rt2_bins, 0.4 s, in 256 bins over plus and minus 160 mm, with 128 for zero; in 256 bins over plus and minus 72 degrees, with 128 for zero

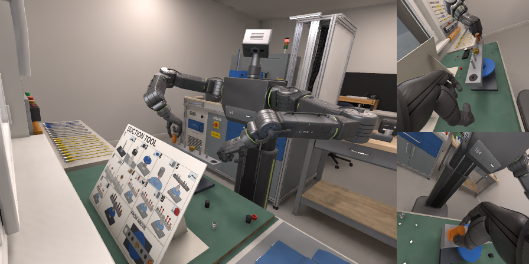R 441 -125 989, 0 0 -100, -84 54 0, 11, tips 13 23 105, 13 56 105, 5 37 62, -8 34 55, -18 33 50. L 440 211 982, -21 -15 -96, -57 82 0, 17, tips 14 -19 90, 14 -60 92, 5 -37 62, -8 -34 55, -18 -33 50. Base. Camera 992 625 1273, -66 -70 -27, -74 66 8

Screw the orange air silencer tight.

0 129 128 128 128 127 96 255 128 133 127 128 125 127 128 128 127 128 128 127 128 128 128 128 128 128 128 128 128 200 128 128 128 128 128 128 128 128 128 128 128 128 128 128 128 128 128 128
